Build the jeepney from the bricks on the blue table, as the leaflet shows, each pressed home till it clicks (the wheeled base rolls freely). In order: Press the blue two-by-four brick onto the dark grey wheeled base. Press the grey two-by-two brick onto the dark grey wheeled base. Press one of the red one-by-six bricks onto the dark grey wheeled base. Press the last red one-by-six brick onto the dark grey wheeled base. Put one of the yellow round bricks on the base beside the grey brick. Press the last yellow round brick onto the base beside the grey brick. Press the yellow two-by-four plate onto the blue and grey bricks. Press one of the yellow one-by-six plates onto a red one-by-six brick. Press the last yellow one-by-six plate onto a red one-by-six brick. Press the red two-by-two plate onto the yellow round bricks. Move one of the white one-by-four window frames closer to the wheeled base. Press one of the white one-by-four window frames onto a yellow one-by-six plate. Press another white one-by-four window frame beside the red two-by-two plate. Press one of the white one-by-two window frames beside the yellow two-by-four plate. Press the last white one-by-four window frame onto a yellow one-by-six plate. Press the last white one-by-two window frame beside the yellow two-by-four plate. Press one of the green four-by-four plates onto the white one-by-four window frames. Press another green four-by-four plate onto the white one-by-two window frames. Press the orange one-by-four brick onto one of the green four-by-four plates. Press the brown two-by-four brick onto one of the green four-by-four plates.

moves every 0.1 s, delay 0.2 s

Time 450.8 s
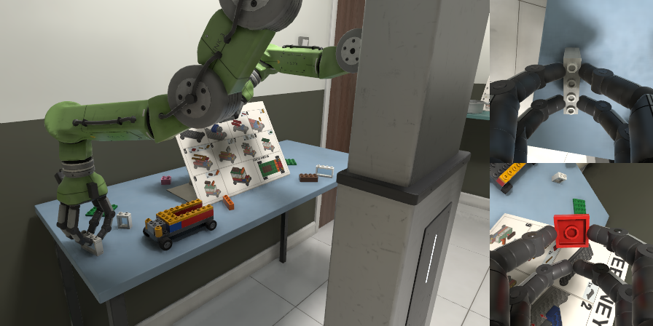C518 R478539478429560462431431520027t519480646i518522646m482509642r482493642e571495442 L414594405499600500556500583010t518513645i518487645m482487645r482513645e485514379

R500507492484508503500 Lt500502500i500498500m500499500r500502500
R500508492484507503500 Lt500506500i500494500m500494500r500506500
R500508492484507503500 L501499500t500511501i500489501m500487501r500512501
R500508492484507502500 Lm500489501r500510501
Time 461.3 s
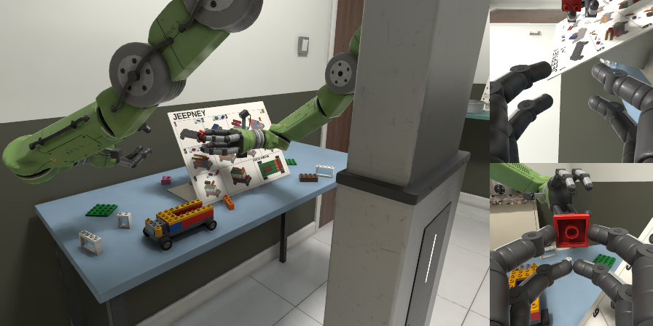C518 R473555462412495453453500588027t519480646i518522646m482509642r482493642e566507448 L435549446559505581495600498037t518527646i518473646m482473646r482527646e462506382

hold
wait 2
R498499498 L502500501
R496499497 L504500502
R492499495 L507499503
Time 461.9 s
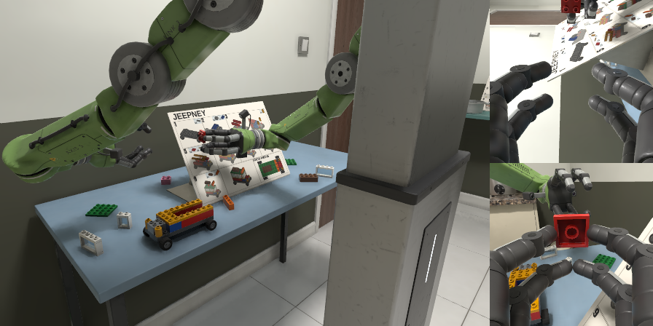C518 R473555462412495453453500588027t519480646i518522646m482509642r482493642e566507448 L435549446560505580494600498037t518527646i518473646m482473646r482527646e462506382

R489499493 L510499503
R486499491 L511500504
R485498490 L512501505
R484498490 L512500506
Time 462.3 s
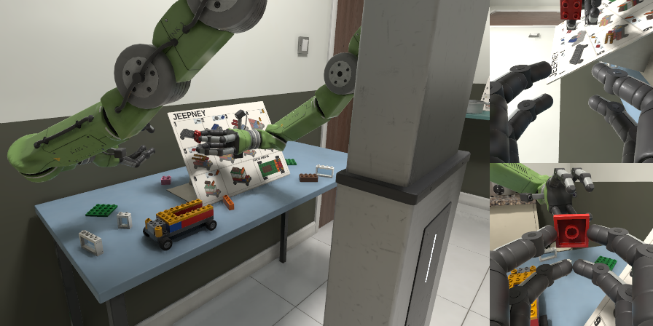C518 R469555460412495453453500588027t519480646i518522646m482509642r482493642e565508448 L438549447560505580494600498037t518527646i518473646m482473646r482527646e466507382

R484498491 L512499506
R486499492 L512500506
R488499492 L510500505
R491499494 L508500503
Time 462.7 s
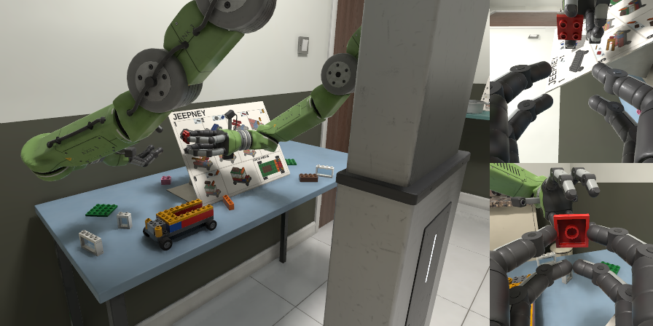C518 R462554456412494453453500588027t519480646i518522646m482509642r482493642e562508449 L443549450560505580494600498037t518527646i518473646m482473646r482527646e471508382

R495499496 L505499502
R498499498 L503499501
R500499499
hold
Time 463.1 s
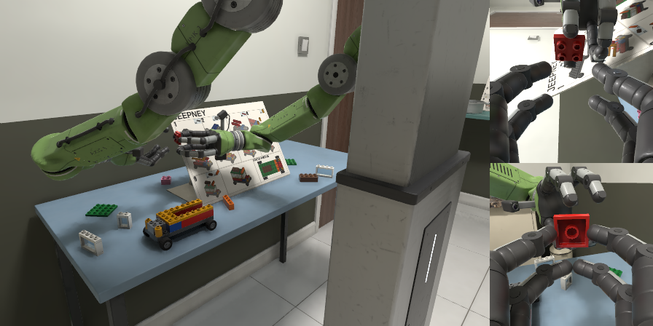C518 R458554454412495453453500588027t519480646i518522646m482509642r482493642e561508449 L445549451560505580494600498037t518527646i518473646m482473646r482527646e473509382

hold
L502499500
hold
L504499501
L505499502
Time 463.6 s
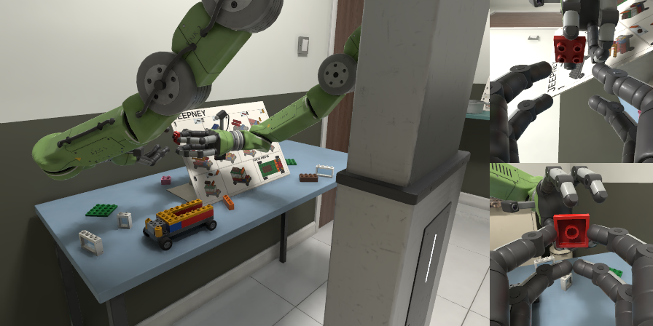C518 R458554454412495453453500588027t519480646i518522646m482509642r482493642e561508449 L445549452560505580494600498037t518527646i518473646m482473646r482527646e473509382

L505499502
L505499502
L506499503501500499500
L506499503
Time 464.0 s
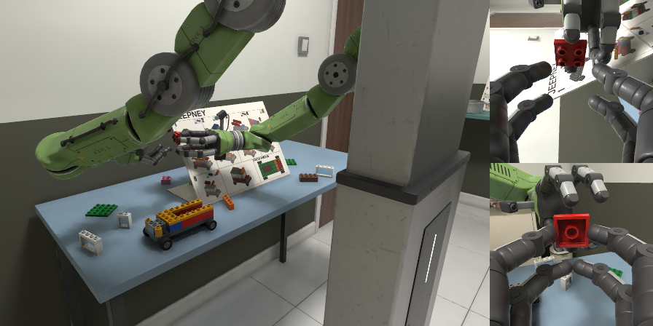C518 R458554454412495453453500588027t519480646i518522646m482509642r482493642e561508449 L447549452560505580494600498037t518527646i518473646m482473646r482527646e474509382

L505499503
L504499502
L504500501
L503500501
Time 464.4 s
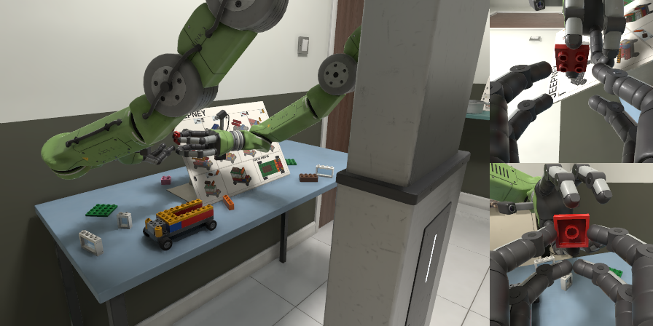C518 R458554454412495453453500588027t519480646i518522646m482509642r482493642e561508449 L449549454560504580495600499037t518527646i518473646m482473646r482527646e476510382

hold
hold
Rt500510497i500487497
hold
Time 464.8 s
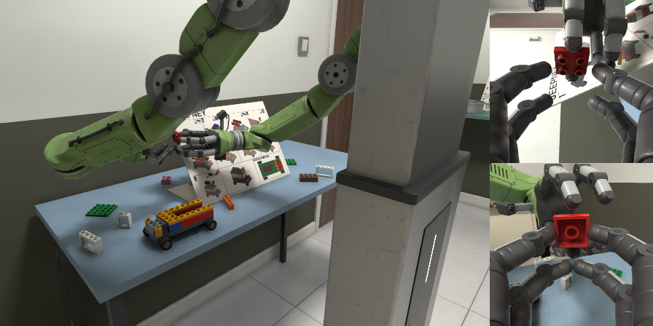C518 R458554454412495453453500588027t519480646i518522646m482509642r482493642e561508449 L449549454560504580495600499037t518527646i518473646m482473646r482527646e476510382

hold
L502499500
Rt500508497i500487496m500501500r500499500
Ri500488497m500502501r500498501 L502499500t500496499i500505499m500505499r500495499
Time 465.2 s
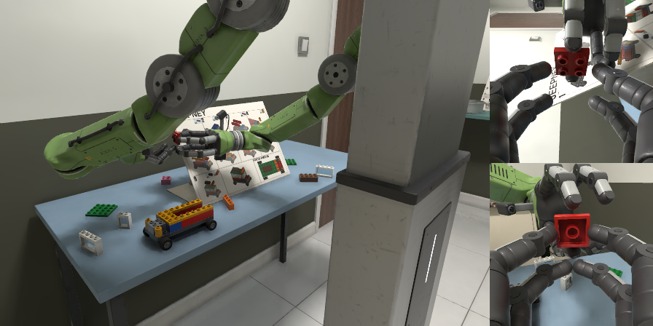C518 R458554454412495453453500588027t519480646i518523647m482509642r482493642e561508449 L449549454560504580495600499037t518527646i518473646m482473646r482527646e476510382

Rt500507497i500489497m500503501 L502499500t500499500i500501500m500502500r500499500
Rt500507498r500498501 L503499500t500497499i500504499m500504499r500496499
L503499501t500501501i500499501m500499501r500501501
Rt500508497i500487496m500499500r500501500 L503499501
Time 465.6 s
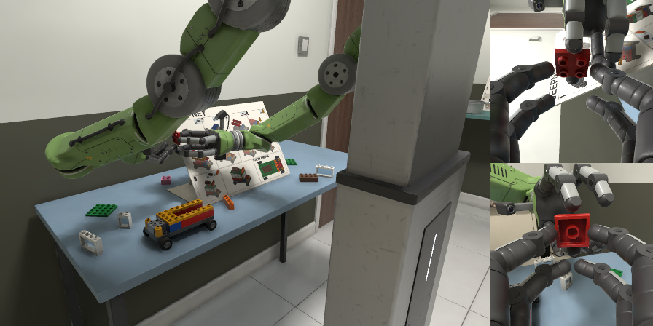C518 R458554454412495453453500588027t519480646i518523647m482511643r482491643e561508449 L450549454560504580495600499033t518525646i518476646m482476646r482524646e477510382

L503499501
Rt500508497r500501500 L503499500
L503499500
L502499500
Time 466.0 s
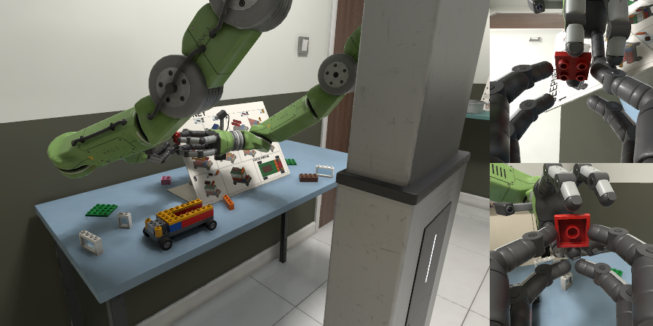C518 R458554454412495453453500588027t519480646i518523647m482510643r482492643e561508449 L451549455560504580495600499035t518525647i518475647m482475647r482525647e477510382

hold
hold
Lt500494500i500506500m500506500r500495500
hold
Lt500494500i500506500m500506500r500495500
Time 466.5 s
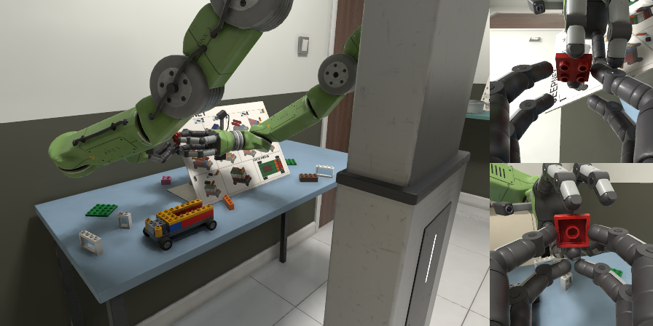C518 R458554454412495453453500588027t519480646i518523647m482510643r482492643e561508449 L451549455560504580495600499033t518525647i518475647m482475647r482525647e478510382

Lt500497499i500504499m500503499r500497499
Lt500492497i500510496m500508497r500492497
Lt500489496i500516494m500513495r500487495
Li500514495m500510496r500490496
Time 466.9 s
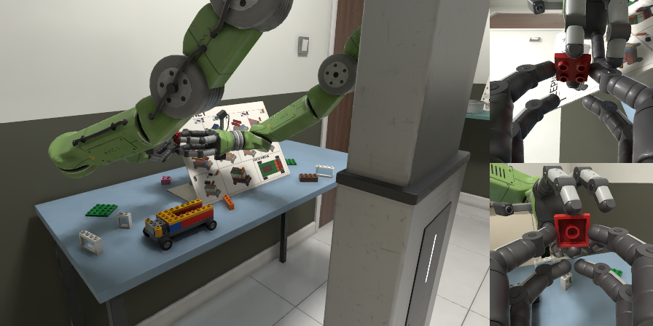C518 R458554454412495453453500588027t519480646i518523647m482510643r482492643e561508449 L451549455560504580495600499028t518522647i518479647m482482646r482519646e478510382

Lt500489496i500514495m500507497r500493498
Lt500490496i500513495m500501499r500499499
Li500512496m500499501r500501501
Lt500491497i500511496m500498501r500502501
Lt500490497i500512496r500501501
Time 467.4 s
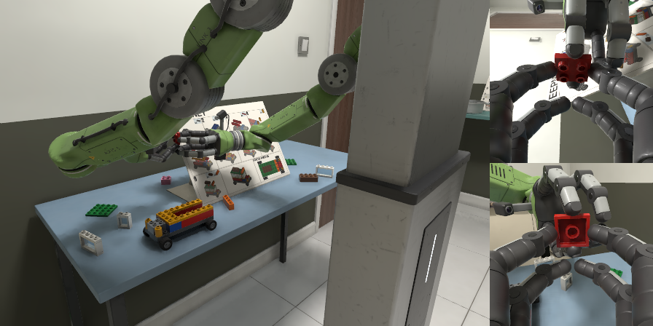C518 R458554454412495453453500588027t519480646i518523647m482510643r482492643e561508449 L451549455560504580495600499026t518522647i518479646m482491643r482510643e478510382

Li500513496m500501500r500499500
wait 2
Rt500503499i500494498r500499500
Rt500499500i500499500r500499500 Li500512496m500499500r500501500
Ri500501500m500501500
Rt500499500i500502500m500502500r500498500
Rt500498500i500502500m500503500r500497500
Rt500497500i500503500m500504500r500497500
Rt500492500i500508500m500514502r500485502
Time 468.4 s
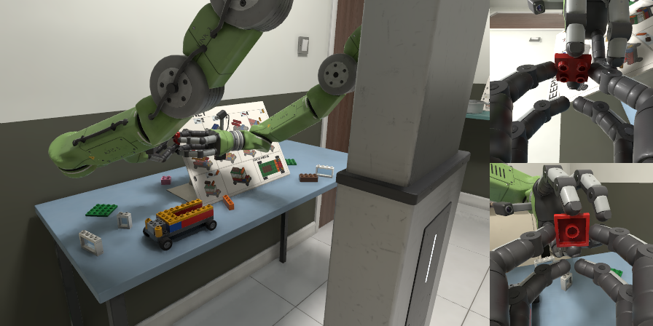C518 R458554454412495453453500588031t519478646i518525647m482511643r482490643e561508449 L451549455560504580495600499026t518522647i518479646m482491643r482510643e478510382

Ri500506500m500515503r500484503
Ri500502500m500513503r500485503
Rm500508502r500491502
hold
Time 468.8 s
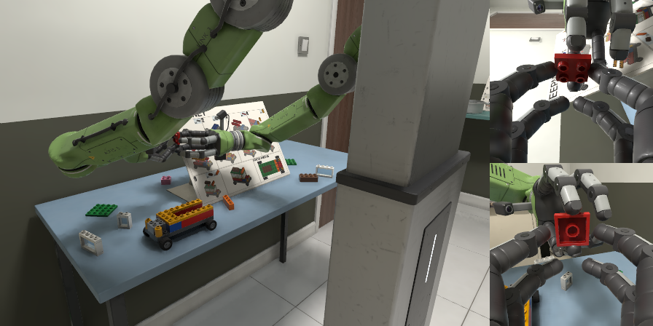C518 R458554454412495453453500588044t519471646i518531647m482524645r482477645e561508449 L451548455560504580495600499026t518522647i518479646m482491643r482510643e478510382

Rr500497500
hold
Rm500501500r500499500
hold
hold
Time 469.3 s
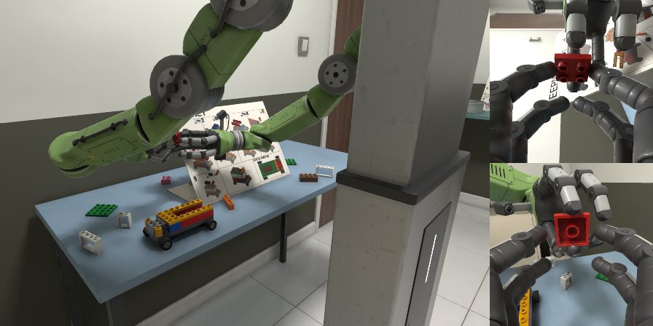C518 R458554454412495453453500588044t519470646i518530647m482530647r482470647e561508449 L451549455560504580495600499026t518522647i518479646m482491643r482510643e478510382

R502500500
R503500501
R506500502
R508500503
R510500504
R511499506
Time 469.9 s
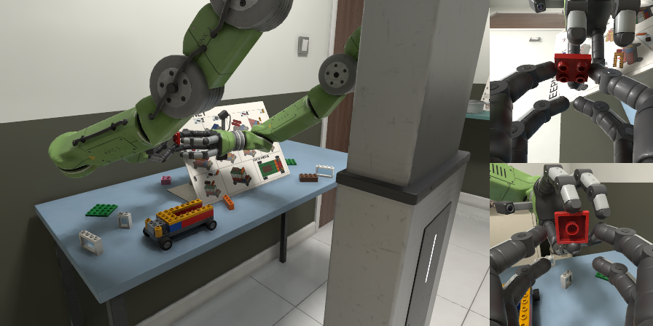C518 R460554455412495453453500588044t519470646i518530647m482530647r482470647e562508449 L451549455560504580495600499026t518522647i518479646m482491643r482510643e478510382

R511500506
R512500505
R512500505
R510500505
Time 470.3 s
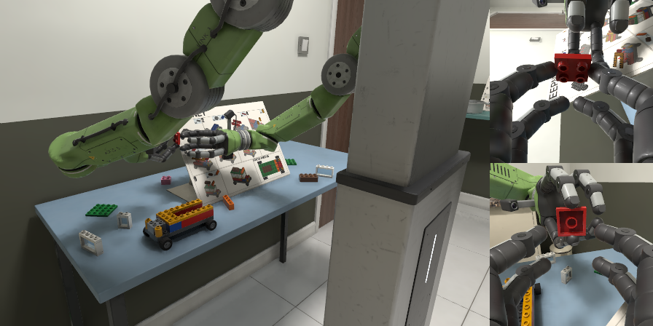C518 R464555457412495453453500588044t519470646i518530647m482530647r482470647e564508448 L451549455560504580495600499026t518522647i518479646m482491643r482510643e478510382

R508500504
R506500503
R504499501
R502499500
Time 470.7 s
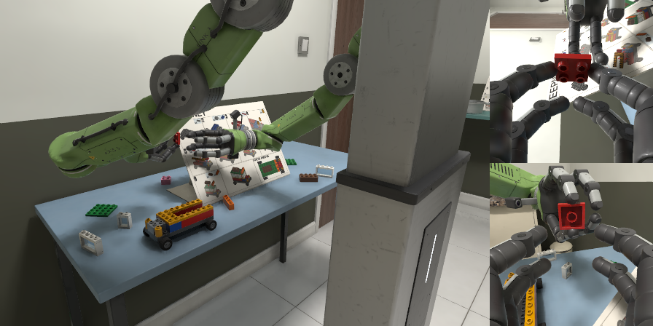C518 R468555459412495453453500588044t519470646i518530647m482530647r482470647e565508448 L451548455560504580495600499026t518522647i518479646m482491643r482510643e478510382

hold
hold
R504500502502500500500 L501500498500500502500
R508500505505500500500 L501501496501501505500
R514500509509500499500 L501501493501501509500
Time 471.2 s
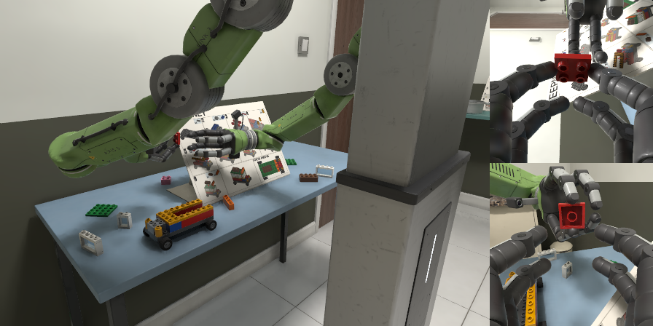C518 R468555460412495453453499588044t519470646i518530647m482530647r482470647e565508448 L451549455560505580494600499026t518522647i518479646m482491643r482510643e478510382

R519500513512500498500 L501502491501501513500
R523500516515500498500 L501502488500502515500
R525500517516499498500 L500503487500503517500
R526500518517498498500 L499503487501503517500
